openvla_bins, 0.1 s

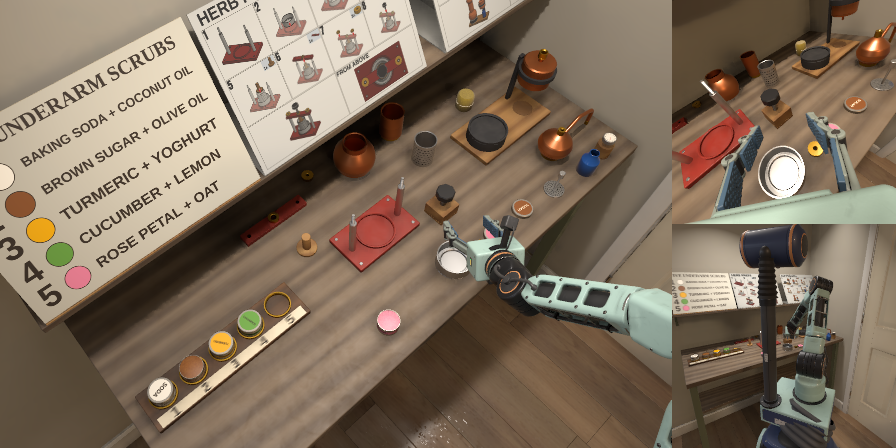R 287 5 1263, -13 -40 91, 99 -14 8, 77. Base. Camera 1174, 0 -53 -85

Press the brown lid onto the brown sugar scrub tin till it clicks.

145 121 134 128 130 132 143 128 128 128
